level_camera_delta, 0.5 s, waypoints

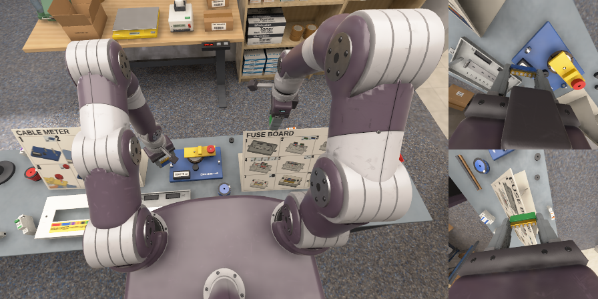R 166 570 410, 0 100 1, 9 -1 100, 53. L -235 769 353, 0 100 0, 79 0 61, 53. Base. Camera 911, 0 89 46, 100 0 0

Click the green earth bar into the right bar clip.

R500508476499479500490 L500500501500500500490 B500500500
